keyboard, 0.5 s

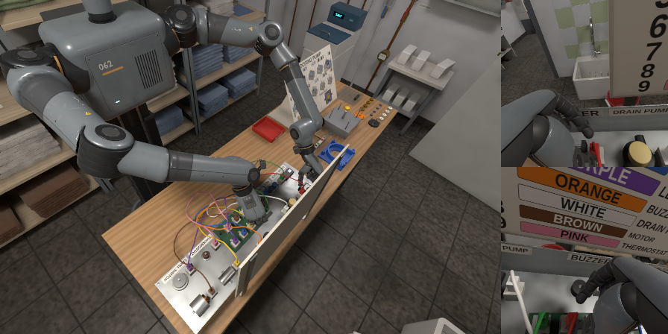R 89 778 384, 19 96 20, 38 11 -92, 12, tips 17 27 124, 25 66 125, 6 44 78, -13 40 69. L 275 782 516, -25 91 -34, -93 -13 33, 8, tips 14 -29 123, 25 -63 125, 6 -44 64, -13 -42 58. Base. Camera 858, 6 79 60, 100 -8 0

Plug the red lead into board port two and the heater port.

R> a54 r63 s30 z5 thumb 0 -4 0 index 1 4 0 middle 0 0 -3 ring 0 0 -1 L> a17 r64 w33 z7 thumb 1 4 0 index 0 -5 0 middle 0 0 7 ring 0 2 6
